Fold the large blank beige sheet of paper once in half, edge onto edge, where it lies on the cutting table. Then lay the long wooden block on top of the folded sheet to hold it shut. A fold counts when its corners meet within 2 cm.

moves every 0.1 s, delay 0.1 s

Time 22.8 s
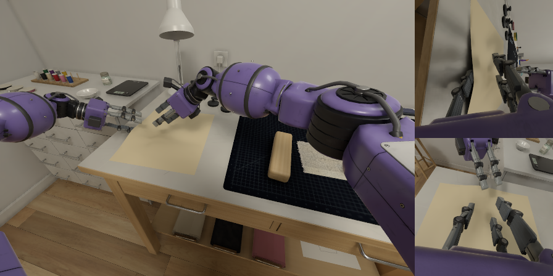C538 R459589385427564522538512592047e555541305 L425601396584547526545412514050e382551298

R522507500462528513500e513499499
R522507501461529512478e512498498
R521507501461529512500
R521508500462528512482
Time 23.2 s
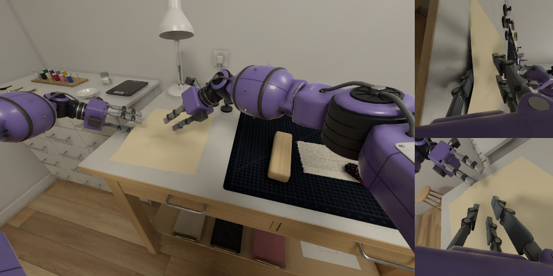C538 R468592386423561518562564545017e561541304 L425601396584547526545412514050e382551298

R519510499465525512500
R517512500471522511500
R514518500480515508500
R511522500489508506500
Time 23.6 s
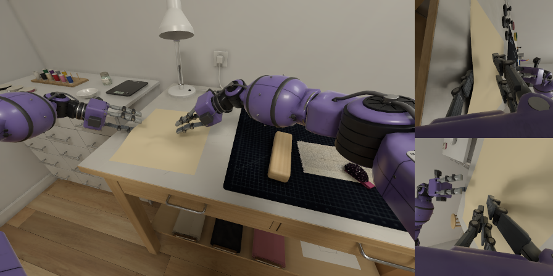C538 R476597385419556518556583493003e567545303 L425601396584547526545412514050e382551298

R506522499496503504500
R503520499500501503500
R501517500
R500515500
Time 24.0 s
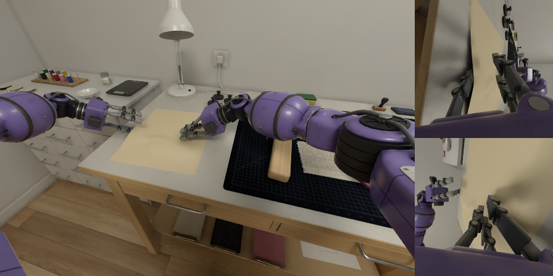C538 R478606385417553519551585488003e568553302 L425601396584547526545412514050e382551298

R500507500
hold
R500503500
hold
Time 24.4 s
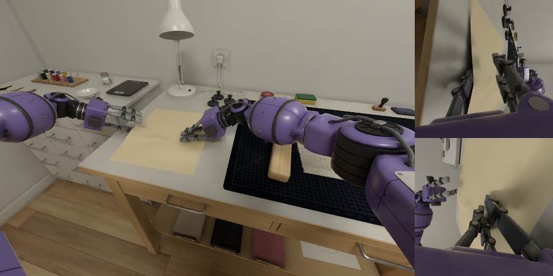C538 R478608385417552519551585489002e568554302 L425601396584547526545412514050e382551298

hold
L502491500501502498503
L505482499502505496504
L507476499502505495500
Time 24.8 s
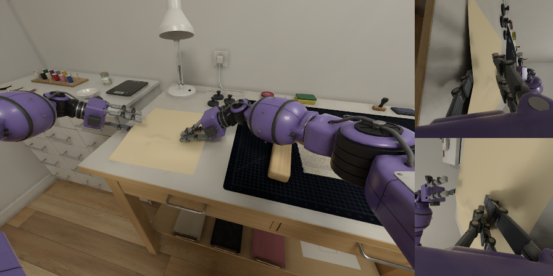C538 R478608385417553519551585489002e568554302 L426597395586544524543410511050e383551299

L509476498501504494500
L511474497501504494500
L513474497501503495500
L516473497501503496500e498488499
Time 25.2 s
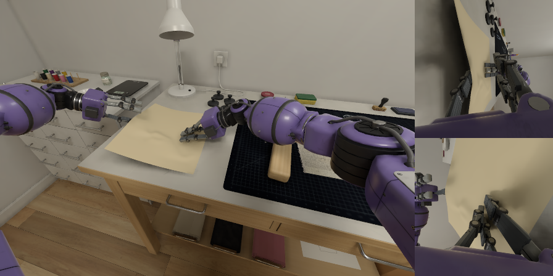C538 R478608385417553519551585489002e568554302 L430586394591537520536407508054e383549299

L516475497501503498500
L511484498500503499500
hold
hold
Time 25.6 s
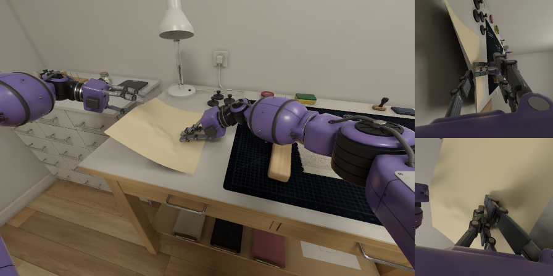C538 R478607385417553519551585489002e568554302 L435579393592535516534406506054e383545300

hold
hold
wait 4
L502499500
L511491498500504500500
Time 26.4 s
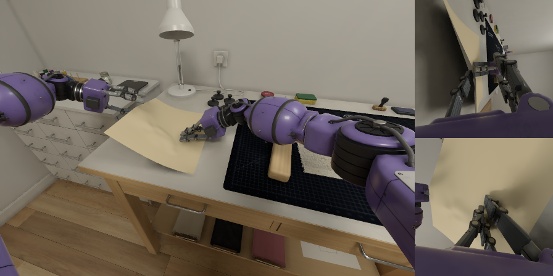C538 R478607385417553519551585489002e568554302 L435579393592535516534406506054e383546300

L521483496500508500500
L528480496500510500500
L530483495500511500500
L531487495500512501500
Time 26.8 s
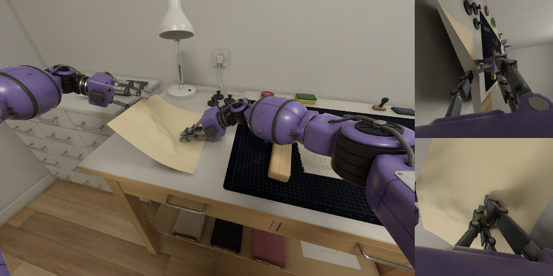C538 R478607385417553519551585489002e568554302 L444572391594535505535406502054e388545305

L532493495500513502500
L532499495500512502500
L532505494500511503500
L531511494501509504500
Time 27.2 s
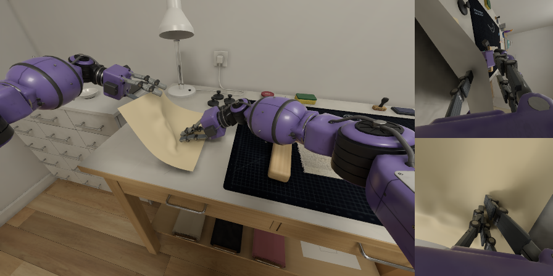C538 R478607385417553519551585489002e568554302 L458570389592537488537407495054e397546313

L530516495501506504500
L528519495500503504500
L525519495500502503500
L515513496501501502500
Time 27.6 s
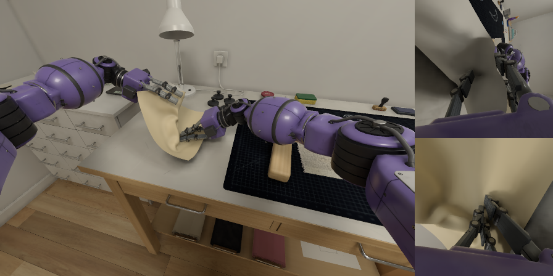C538 R478607385417553519551585489002e568554302 L471576387588543481542410491053e401549316

L505506498
hold
hold
hold
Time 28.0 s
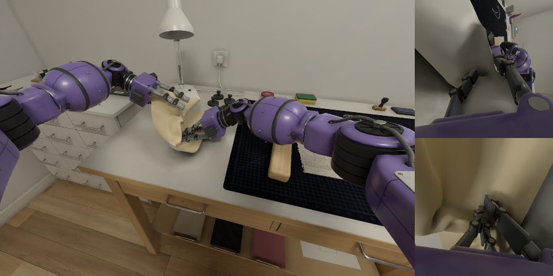C538 R478607385417553519551585489002e568554302 L474579386588544481543410490052e401549315

hold
hold
hold
hold
hold
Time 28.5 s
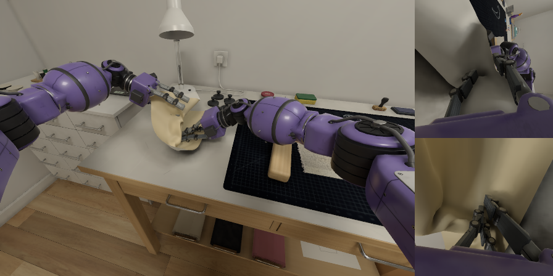C538 R478607385417553519551585489002e568554302 L473579386588544481543410490052e401549315

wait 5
L489492503499499499500
L479484505499499497500
L473480506499498496500
L473483506499496496500
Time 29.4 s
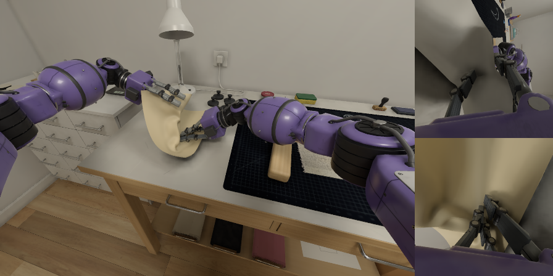C538 R478607385417553519551585489002e568554302 L467574387589541482541409492054e400547315

L472486506500493496500
L471492505500491496500e481493485
L469497505500489497500
L469502506500489498500
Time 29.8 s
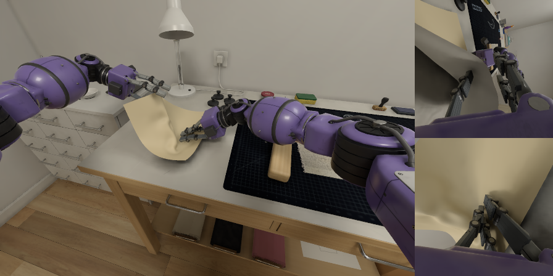C538 R478608385417553519551585489002e568554302 L455569389593536492536407497054e393545309

L470507506500488498500
L473511505500488499500
L483508503500493500500
hold
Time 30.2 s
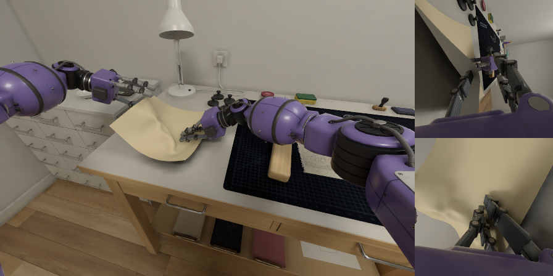C538 R478608385417553519551585489002e568554302 L443572392594534508534406503054e386544303

hold
R500501500
hold
hold
L500500500
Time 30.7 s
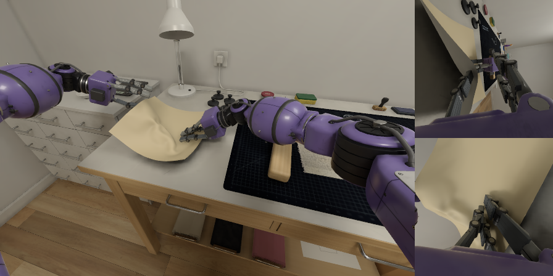C538 R478608385417553519551585489002e568554302 L442573392593535508534406503054e386544303

L500500499
hold
L500500500
hold
hold
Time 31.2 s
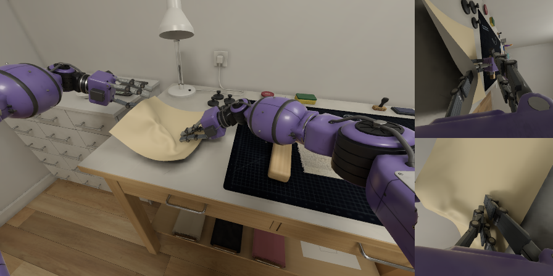C538 R478608385417553519551585489002e568554302 L442572392593535508535406503054e385544303

hold
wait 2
L490510502500496500500
L479520503500494499500
L475524501
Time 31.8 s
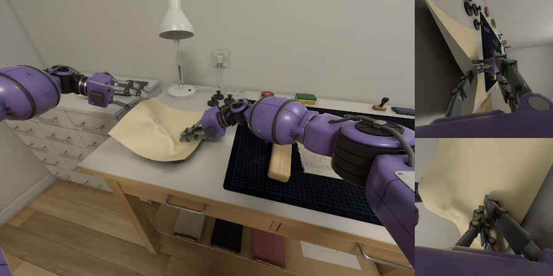C538 R478608385417553519551585489002e568554302 L438577392593534513534406504054e384546301

L479524498500500498500
L483524495500503497500
L486523491500504497500
L489521486500504498500
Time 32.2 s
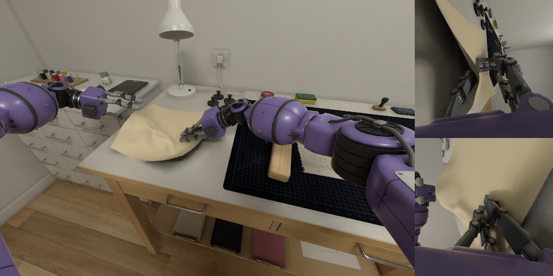C538 R478608385417553519551585489002e568554302 L430587390595530510530405503054e386552302

L490519483500504498500
L492515481500506498500
L493512480500507499500
L495509479500508500500
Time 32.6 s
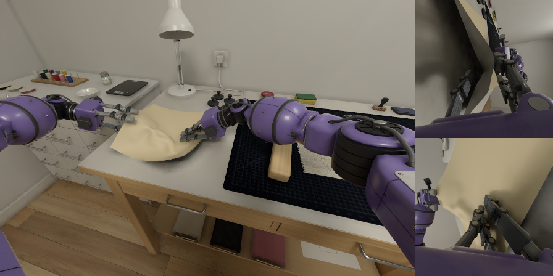C538 R478608385417553519551585489002e568554302 L426594382596528503528404501054e385556301

L495506479500508500500
L497503487500506500500
hold
hold
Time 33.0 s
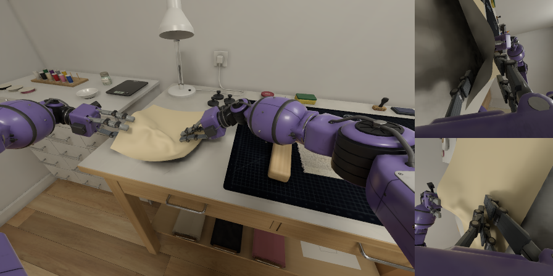C538 R478608385417553519551585489002e568554302 L425595376596528495528404498054e385557300

hold
hold
L485496507504494502493
L471492513510489505485
L466490514514490506500
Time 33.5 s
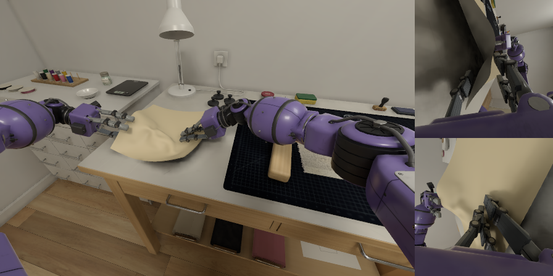C538 R478608385417553519551585489002e568554301 L420594378595530501530405496054e382554297

L472493513518494506480
L482497512525500507500
L491500509531507509495
L497502507536512510500
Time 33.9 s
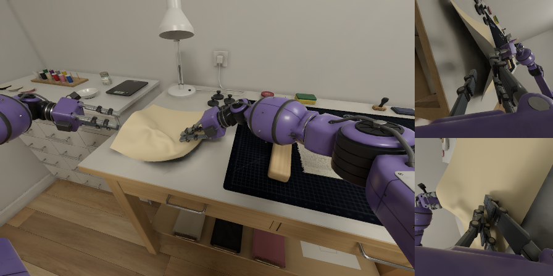C538 R478608385417553519551585489002e568554302 L410592383592536517540414467032e379552295

L499504506538514510496
L500504506539514510500e500501501
L500504506539515511496
L500503505539515511500
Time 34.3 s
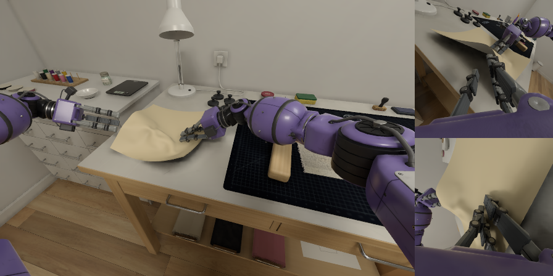C538 R478608385417553519552585489002e568554302 L410593386590539519538454420023e380553295

L501504506539515510496
L502505506539515510500
L504504507538516511500
L507504507538516511500
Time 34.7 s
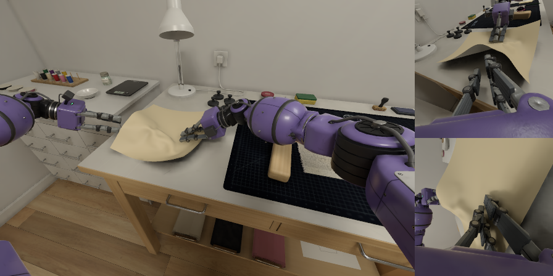C538 R478608385417553519551585489002e568554302 L410595388588541523519513403017e380556295

L510505506536517509497
L513506503529516507500
L516503502522514505500
L521502499513512503500
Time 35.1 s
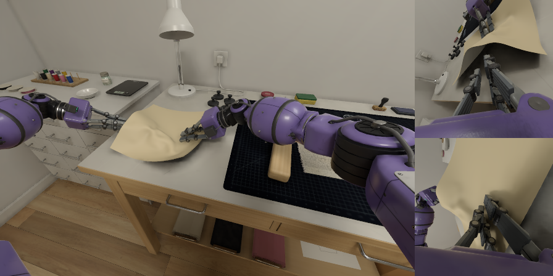C538 R478608385417553519552585489002e568554302 L415597390589541521492558419014e383559297

L524500497505510501500
L525501496501509501500
L523500496500509500500
L514500497
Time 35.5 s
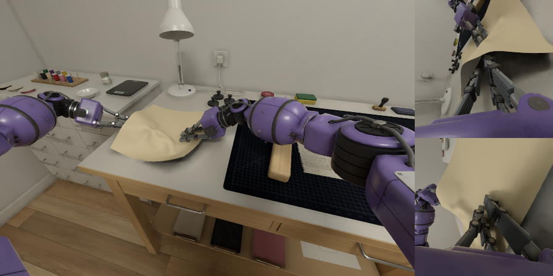C538 R478608385417553519552585489002e568554302 L425597389590541511479565427014e387561301

hold
hold
hold
hold
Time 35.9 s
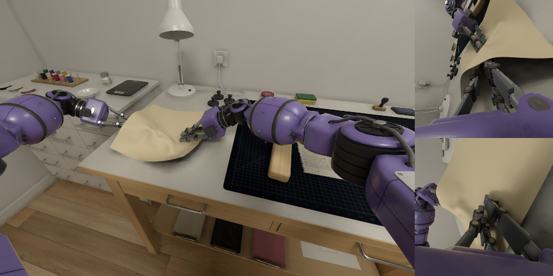C538 R478608385417553519552585489002e568554302 L428597389591541508477565427014e387561302

R500499500
R500491500
R500482499500499500510
R499472499500499499500
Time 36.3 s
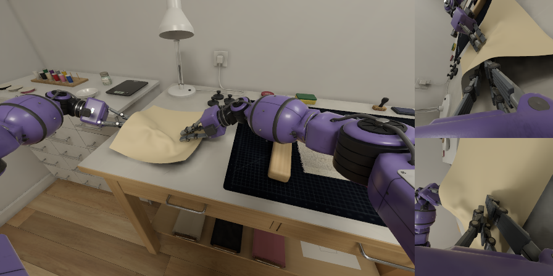C538 R478604385417553518552585489003e569551302 L428597389591541508477565427014e387561301

R498467498500499498520
R498468497504497497500
R498474496509493496534
R498483495516488495500
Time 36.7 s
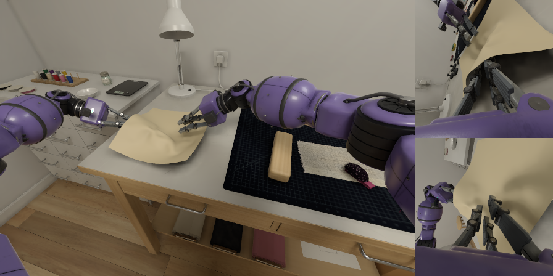C538 R477591384419555517556583497026e571542302 L428597389591541508477565427014e387561302

R499491494523483494527e504493499
R498496491528479493500e505498499
R498498491530478493523
R498499491530477493500
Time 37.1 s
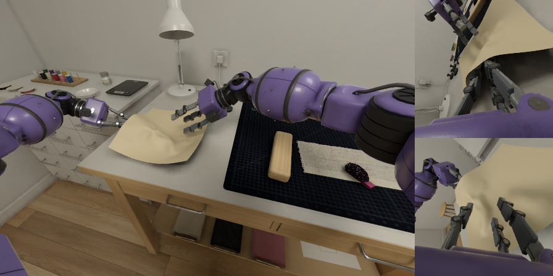C538 R476588380420557516558568545060e573541301 L428597389591541508477565427014e387561301

R498499492531477493523
R497499491531477493500
R498500490531477493522
R498500491531477493500
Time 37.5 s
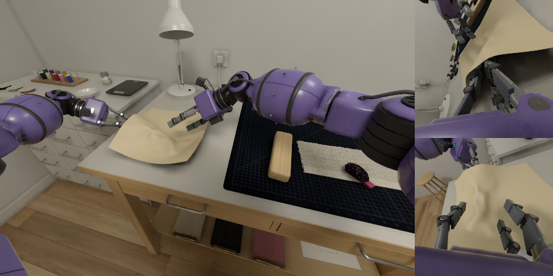C538 R475588376421559516540530587090e576543300 L428597389591541508477565427014e387561301

R498500492530478493523
R497503493526481493500
R496507494521485494524
R495512497513490496500
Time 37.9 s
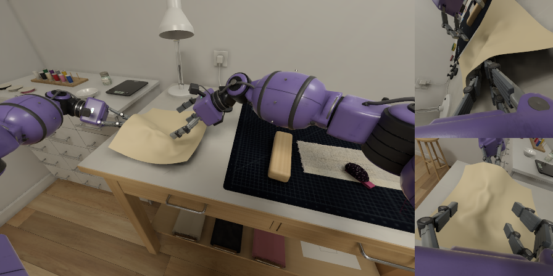C538 R474589373422560517513490599120e577546299 L428597389591541508477565427014e387561301

R495516499506495497500
R497513500
R498505500
hold
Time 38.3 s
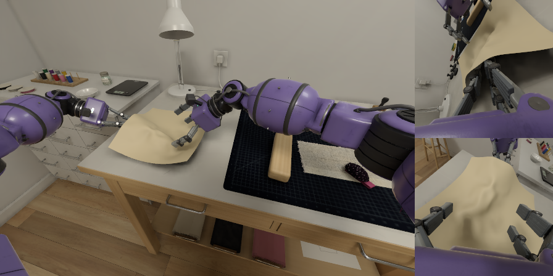C538 R473594373423562517508484598128e576548300 L428597388591541508477565427014e387561301

R500499500500500500500 L500500500
hold
R500501500500500500489
R502508499
R503516497500500500488e503506498
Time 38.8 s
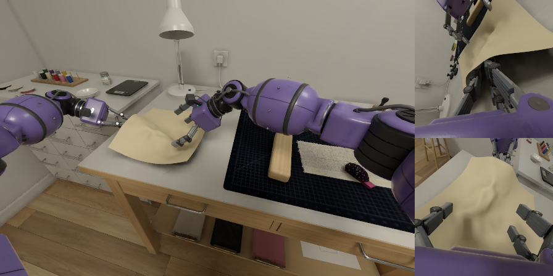C538 R473594373423562517508484598128e576549300 L428597389591541508477565427014e387561301

R503519497e502508498
R501517498e500509499
R499516499e498509500
R499513500500500500512
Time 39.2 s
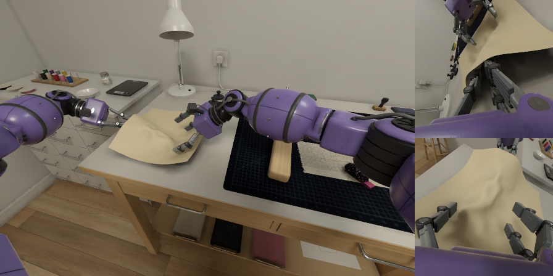C538 R473602372423562517508484598116e576553299 L428597389591541508477565427014e387561301

R498509501
R498508501
R498507501
R499506500
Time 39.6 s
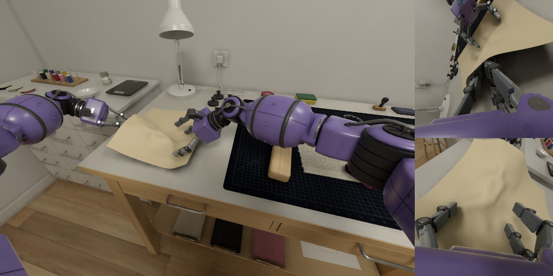C538 R473606372423561517508484598118e575555299 L428597389591541508477565427014e387561301

hold
R500503500
hold
hold
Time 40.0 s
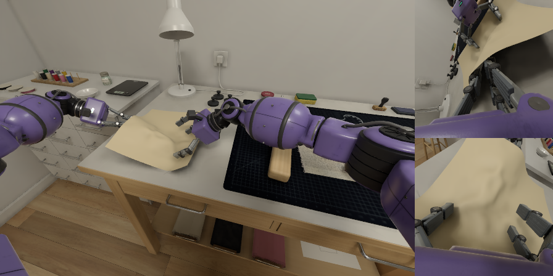C538 R472606372423561516508484598128e575555299 L428597389591541508477565427014e387561302

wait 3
L501500499492498499518
L501500498484495498536
L500499497482493498500
L500499497482493498540
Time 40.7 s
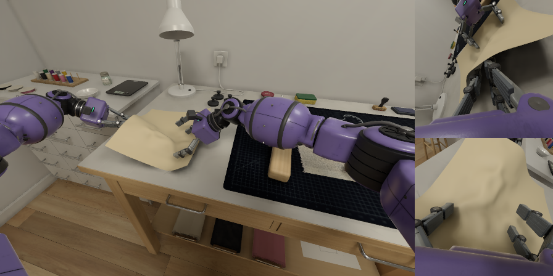C538 R472606372423561516508484598128e574555299 L428597388591540506482553417014e387560302

L501500497483494498540
L502500497484495498540
L504499498487497499539e502496502
L506499498491499499537e502495502
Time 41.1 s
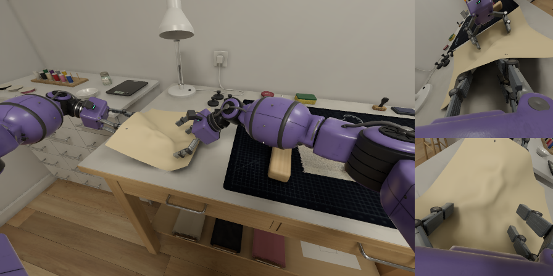C538 R472606372423561516508484598128e574555299 L429597386592539504491531405075e387559302

L507499499493500499500
L508500499494501499521
L509499499496501499500
L511498498496501499516
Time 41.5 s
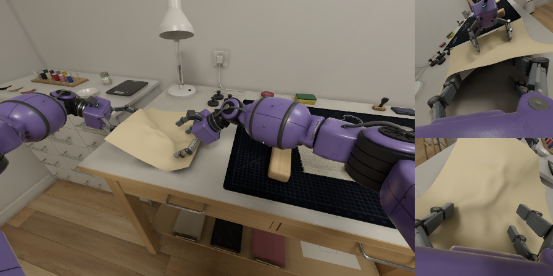C538 R472606372423561516508484598128e575555299 L432596386592538500491521403118e388559304

L512496498497503499500
L514494497498504498500
L517491497499505498500
L517488497500506498500
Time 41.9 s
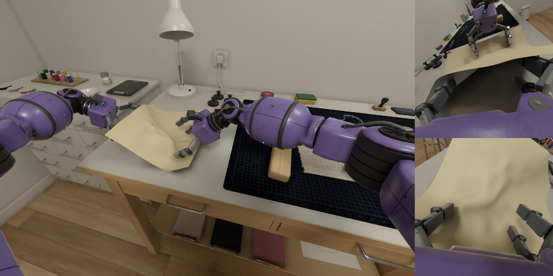C538 R472606372423561516508484598128e574555299 L438594384593536495488517402127e390559305

L518487497500507499500
L517489498500507499500
L510493499
hold
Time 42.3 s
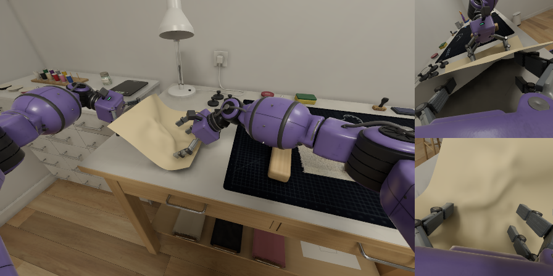C538 R472606372423561516508484598128e574555299 L445589383593535486478518404127e394559309

hold
hold
hold
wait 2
L490508502500497501500
